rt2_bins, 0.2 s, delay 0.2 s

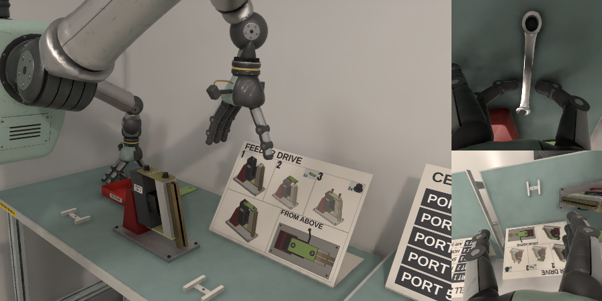R 405 -372 366, 0 0 -100, 0 100 0, 126, tips 0 -75 145, 23 74 147, 0 74 147, -23 74 147. L 630 399 1, -2 1 -100, 99 -15 -2, 24, tips 0 22 129, 23 -102 129, 0 -20 130, -23 -102 129. Base. Camera -239 -937 598, 70 66 -28, 70 -71 6

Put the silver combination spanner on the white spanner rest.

0 128 128 128 128 128 128 0 128 128 128 128 128 128 128 128 128 128 128 128 128 128 128 128 128 128 228 128 128 128 128 128 128 128 129 128 128 128 128 128 128 128
